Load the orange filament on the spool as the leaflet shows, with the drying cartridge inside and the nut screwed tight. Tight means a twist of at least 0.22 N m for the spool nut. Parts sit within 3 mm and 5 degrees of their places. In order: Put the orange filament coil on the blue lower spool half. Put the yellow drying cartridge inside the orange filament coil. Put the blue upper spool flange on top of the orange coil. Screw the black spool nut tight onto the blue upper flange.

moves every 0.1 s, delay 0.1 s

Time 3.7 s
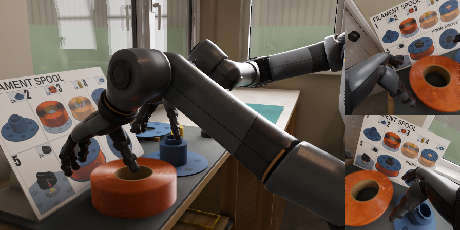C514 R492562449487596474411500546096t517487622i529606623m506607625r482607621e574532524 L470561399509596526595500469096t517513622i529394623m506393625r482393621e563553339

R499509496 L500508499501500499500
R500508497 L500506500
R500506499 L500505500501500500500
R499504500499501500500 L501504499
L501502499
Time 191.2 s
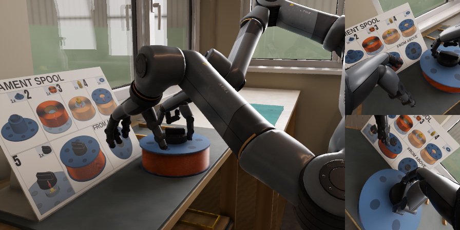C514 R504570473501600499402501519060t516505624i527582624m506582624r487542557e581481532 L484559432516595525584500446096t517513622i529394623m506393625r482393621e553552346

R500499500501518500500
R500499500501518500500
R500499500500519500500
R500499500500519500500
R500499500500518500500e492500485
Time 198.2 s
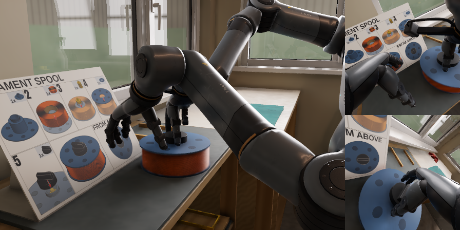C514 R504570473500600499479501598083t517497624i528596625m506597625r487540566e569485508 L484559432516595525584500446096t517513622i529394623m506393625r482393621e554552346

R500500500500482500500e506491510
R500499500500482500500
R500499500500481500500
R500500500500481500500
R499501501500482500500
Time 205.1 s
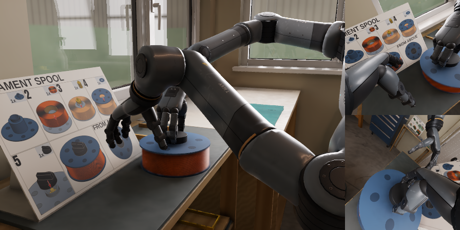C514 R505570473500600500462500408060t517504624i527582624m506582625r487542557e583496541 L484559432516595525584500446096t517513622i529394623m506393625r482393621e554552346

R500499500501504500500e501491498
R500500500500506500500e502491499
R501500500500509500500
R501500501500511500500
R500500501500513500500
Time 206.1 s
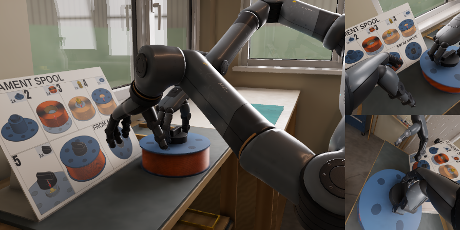C514 R504570472500600500425501433060t516504624i527581624m506581624r487542557e584474531 L484559432517595525584500446096t517513622i529394623m506393625r482393621e554552346

R501499501500516500500
R502500501500516499500
R502500501499518500500
R501499501499518500500
R500499501500516500500
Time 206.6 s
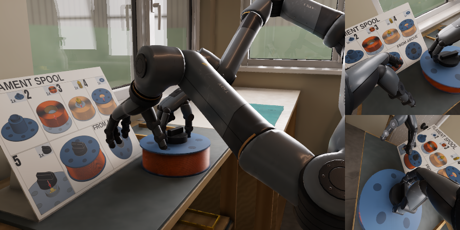C514 R505570473501600500410500456060t516504624i527581624m506581624r487542557e585473531 L484559432517595525584500446096t517513622i529394623m506393625r482393621e554552346

R499499500500514500500
R499499499500511500500
R500499500500508500500t503518500r500501499
R500499500500506500500
R500499500500504500500
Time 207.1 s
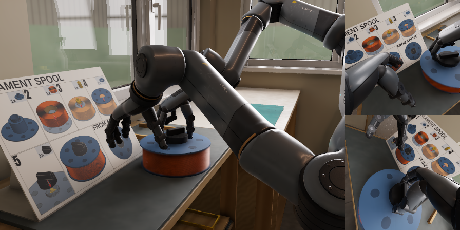C514 R504570473501600500403501477060t517504624i527581624m506581624r486543556e585478534 L484559432517595525584500446096t517513622i529394623m506393625r482393621e554552346

hold
hold
hold
hold
R501499499
R501498499
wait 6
R501498499500502500500e499497497
R501498499500504500500e499497496
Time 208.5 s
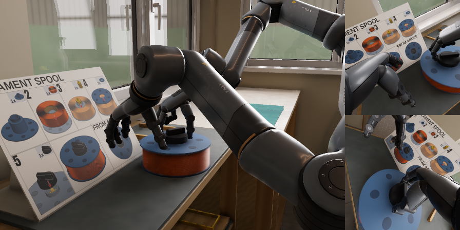C514 R504570473501600500402501479060t517504624i527581624m506581624r486543556e585477534 L484559432517595525584500446096t517513622i529394623m506393625r482393621e554552346

R501498499500507500500
R501498499500509500500
R500498499500511500500
R500498499500513500500
R500498499500516500500
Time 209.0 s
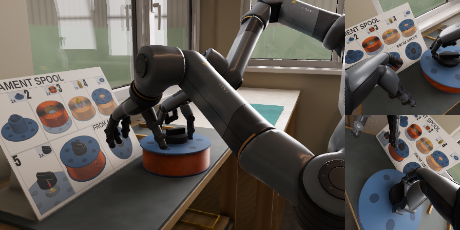C514 R504570473501600499400501497060t517504624i527581624m506581624r486543556e583478533 L484559432516595525584500446096t517513622i529394623m506393625r482393621e553552346

R500498499500518500500
R500498499500518500500e493497488
R500499499500518500500
R501499499501519500500
R501498499500519500500
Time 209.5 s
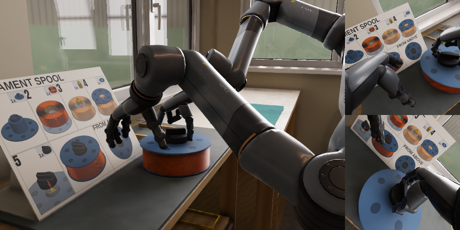C514 R504570473501600499404501530060t517504624i527581624m506581624r486543556e580478527 L484559432516595525584500446096t517513622i529394623m506393625r482393621e554552346

R501499499500519500500
R501499500500518500500e493498485
R501499499500517500500
R500499499501515500500t501518500
R500499499501512500500
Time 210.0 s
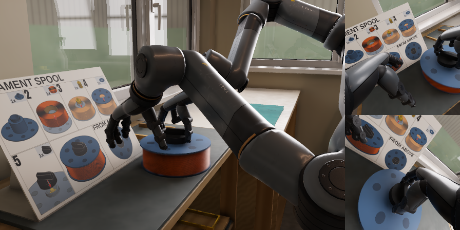C514 R504570473500600499418501558060t517504624i527581624m506581624r486543556e576478521 L484559432516595525584500446096t517513622i529394623m506393625r482393621e553552346

R501499499500510500500
R501498499500508500500
R501498500500505500500
R501498500500503500500
hold
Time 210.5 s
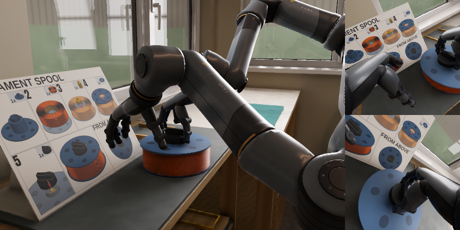C514 R504570473500600499426501567060t516504624i527581624m506581625r486543556e575478519 L484559432517595525584500446096t517513622i529394623m506393625r482393621e553552346

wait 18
Rt503518500
hold
hold
hold
hold
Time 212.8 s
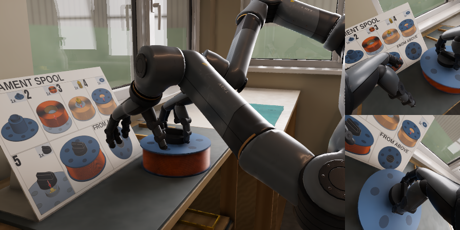C514 R504570473500600499426501568060t517504624i527581624m506581625r486543556e575478518 L484559432517595525584500446096t517513622i529394623m506393625r482393621e553552346

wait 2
R500498499500502500500
R499498499500504500500
R500498499500506500500
R500499500500508500500
R500499500500510500500
R500499500500513500500
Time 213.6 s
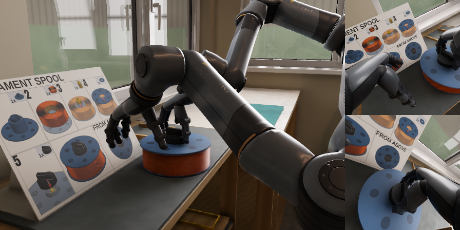C514 R504570473500600499432501573060t517504624i527581624m506581624r486543556e574479517 L484559432517595525584500446096t517513622i529394623m506393625r482393621e553552346

R500499500500515500500
R500499500500517500500e494502486
R500499500500518500500
R500499500500518500500
R500499500500518500500t501518500m500492499
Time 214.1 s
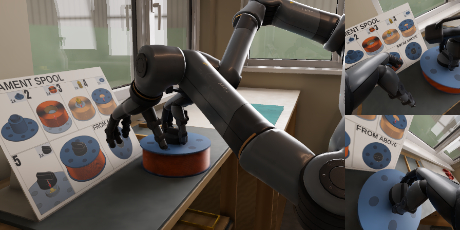C514 R504570473500600499458501591060t517504624i527581624m506581624r486543556e571482510 L484559432516595525584500446096t517513622i529394623m506393625r482393621e554552346

R500499500500517500500
R500499500501516500500
R501499500501514500500
R501499500500512500500
R502499500500509500500
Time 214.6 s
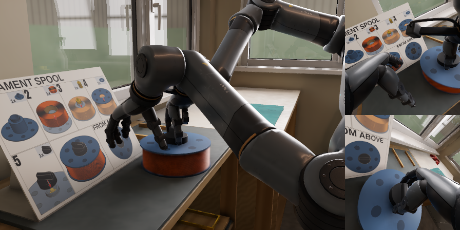C514 R504570473500600500486500599060t516504624i527581624m506581625r486543556e568485505 L484559432516595525584500446096t517513622i529394623m506393625r482393621e554552346

R502499500500507500500
R501499500500505500500
R501499500500503500500
hold
hold
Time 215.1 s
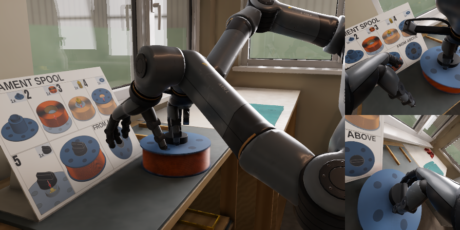C514 R505570473499600500496500600060t516504624i527581624m506581625r486543556e568486504 L484559432516595525584500446096t517513622i529394623m506393625r482393621e554552346

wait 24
Rt502512500i500494500m500494499
Rt500504500i500498500m500498500
Rt500499500i500501500m500501500
Rt499499500i500501500m500501500
Rt500498500i500502500m500502500
Rt500498500i500502500m500503500
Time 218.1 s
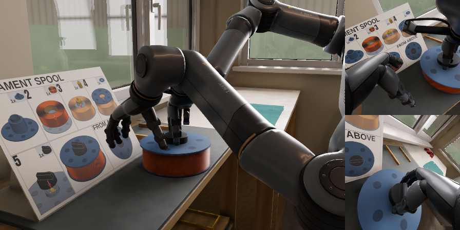C514 R505570473499600500496500600065t517501624i527583625m506583625r486543556e568486504 L484559432516595525584500446096t517513622i529394623m506393625r482393621e554552346

Rt500494500i501508500m500508500r500499502
Rt500492500i501513500m500513500r500498506
Rt500495500r500498507
Rt500499500r500498506
Rt500503500r500499505
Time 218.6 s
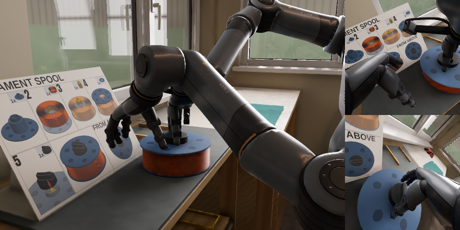C514 R505570473499600500496500600085t517494624i528596625m506596625r487540563e568486504 L484559432516595525584500446096t517513622i529394623m506393625r482393621e554552346

Rt500503500r500500503
hold
Rr500500501
hold
R500500500500498500500
R500500499500496500500
R500500499500493500500e502495501
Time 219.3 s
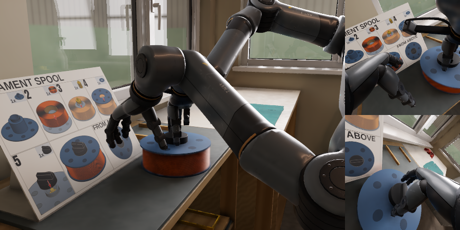C514 R505570473499600500494500600083t517497624i528597625m506596625r487540567e568486505 L484559432516595525584500446096t517513622i529394623m506393625r482393621e554552346

R500500500500491500500
R500500500500489500500
R500500500500487500500
R500500500500484500500
R499499500500483500500
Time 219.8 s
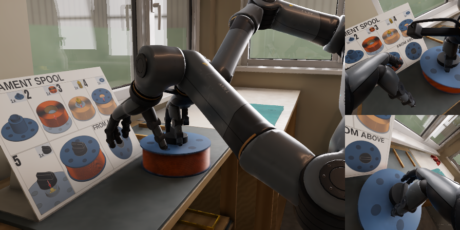C514 R505570473500600500474500597083t517497624i528597625m506596625r487540567e570483508 L484559432516595525584500446096t517513622i529394623m506393625r482393621e554552346

R499499500500482500500
R500500500499482500500e506492511
R500500500499482500500
R500499500500482500500
R500499500500482500500
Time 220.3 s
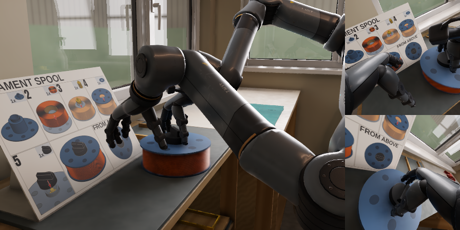C514 R504570473500600499443501582083t517497624i528597625m506596625r487540567e573480514 L484559432516595525584500446096t517513622i529394623m506393625r482393621e554552346

R500500500500482500500
R500500500500482500500
R500500500499482500500e507496512
R499500500499482500500
R499499499500482501500
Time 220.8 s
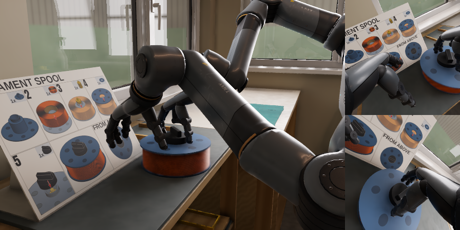C514 R504570473501600499419501559083t517497624i528597625m506596625r487540567e576478521 L484559432516595525584500446096t517513622i529394623m506393625r482393621e554552346

R499500500500483500500
R500500500500483500500
R500500500499482500500
R500500500499482500500e508499511
R500501500500482500500
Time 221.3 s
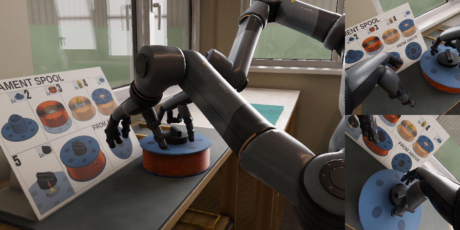C514 R504570473501600499404501529083t517497624i528597625m506596625r487540567e580478528 L484559432516595525584500446096t517513622i529394623m506393625r482393621e554552346

R500500499500482500500
R500500499499482500500
R500500500499482500500
R500499500500482500500e505498506
R500499500500483500500
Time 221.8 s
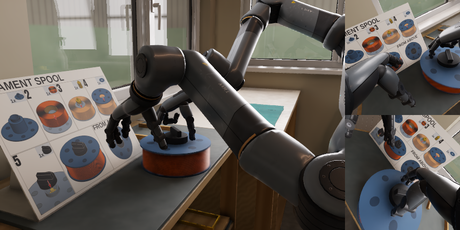C514 R504570472501600499400501495083t517497624i528597625m506596625r487540567e583478533 L484559432516595525584500446096t517513622i529394623m506393625r482393621e553552346

R500499500500483500500
R500500500499482500500
R500500500499482500500
R501500500500482500500e501491494
R501500500500482500500
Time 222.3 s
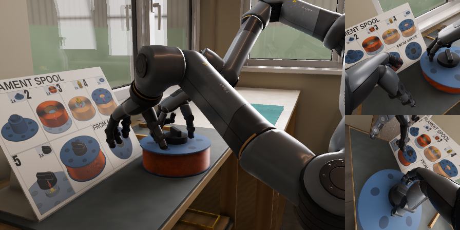C514 R504570472501600500407501463083t517497624i528597625m506596625r487540567e585476533 L484559432516595525584500446096t517513622i529394623m506393625r482393621e554552346

R500500499500482500500e499485485
R500500499500483500500e497487484
R500500500500484500500e498497494
R500500499501483500500
R501500499500482500500
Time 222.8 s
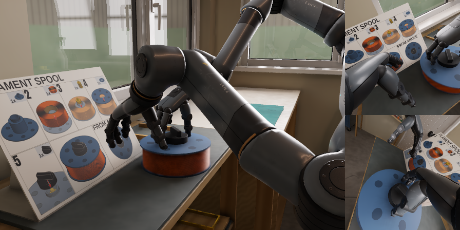C514 R504570472501600500424500435083t517497624i528597625m506596625r487540567e584474531 L484559432516595525584500446096t517513622i529394623m506393625r482393621e553552346

R501500501500482500500
R501499502500482500500
R501499500500483500500
R501499499500485500500
R501500500500488500500
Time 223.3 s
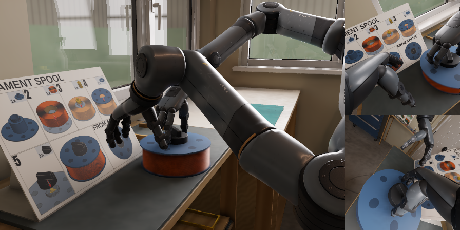C514 R505570472501600500448500414083t517497624i528597625m506596625r487540567e584491540 L484559432516595525584500446096t517513622i529394623m506393625r482393621e553552346

R500500500500490500500e496509499
R500500500500492500500
R500500500500495500500
R500500500500497500500
R500499500
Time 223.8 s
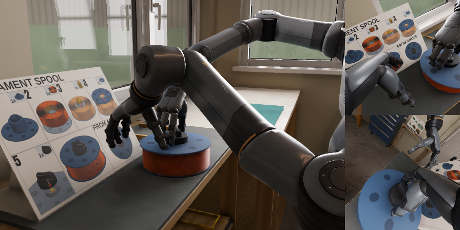C514 R505570472500600500462500408083t517497624i528597625m506596625r487540567e583495540 L484559432516595525584500446096t517513622i529394623m506393625r482393621e553552346

hold
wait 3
R500500501
R500501501
hold
hold
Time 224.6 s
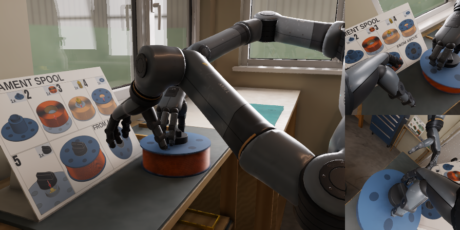C514 R505570472500600500462500407083t517497624i528597625m506596625r487540567e583495541 L484559432516595525584500446096t517513622i529394623m506393625r482393621e553552346

hold
Rt500503500i500495500m500496500
Rt500504500
Ri499495500m500496499
Rt500503499i499494500m500496499
Rt500503500m500495500
Rt500504500i499495500m500495500
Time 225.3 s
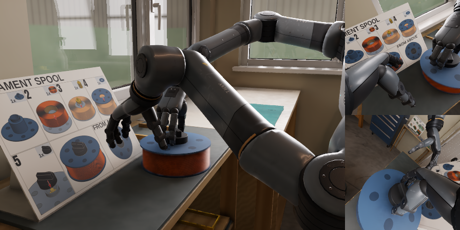C514 R505570472500600500462500407071t517502624i527589625m506591624r487540567e583495541 L484559432516595525584500446096t517513622i529394623m506393625r482393621e553552346

Rt500501500i499495500m500495500
Rt500499500i499495500m500495500
Rt500499500i500495500m500495500
Ri500495500m500495500
Ri500501500m500495500
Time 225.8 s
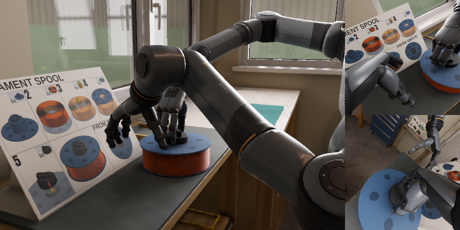C514 R505570472500600500462500407064t517501624i527582625m506583624r487540567e583495540 L484559432516595525584500446096t517513622i529394623m506393625r482393621e553552346

Ri500501500m500495500
Rt500507501i500497500m500498500
Rt501517500i499491499m500494498r500500498
Rt501526499i499487499m500490498r500500497
Rm500489498
Rt502525498i499487498m500488497r500500497
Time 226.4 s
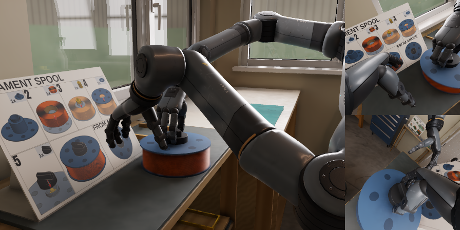C514 R505570472500600500462500407060t516504624i527581625m506581624r487540564e583495540 L484559432516595525584500446096t517513622i529394623m506393625r482393621e553552346

Rr500500497
Rr500500497
Ri499487499r500500497
hold
Rr500501497
hold
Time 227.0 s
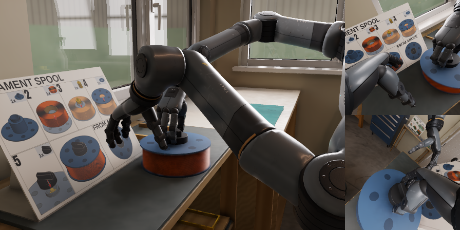C514 R505570472500600500462500407060t516504624i527581625m506580624r487540559e583495540 L484559432516595525584500446096t517513622i529394623m506393625r482393621e553552346

hold
R500499500501502500500r500501499
R500499500501504500500
R500500500500506500500
R500499500500508500500
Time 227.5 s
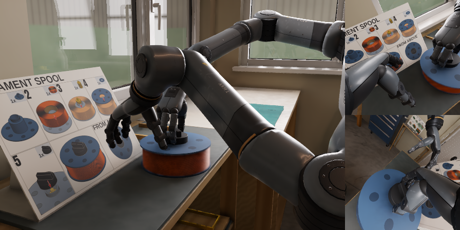C514 R505570472501600500459501409060t516504624i527581625m506580624r487542557e583493540 L484559432516595525584500446096t517513622i529394623m506393625r482393621e553552346

R500499500500510500500
R499499500500512500500
R499499500500514500500
R500499500501516500500e501471487
R500499500501517500500
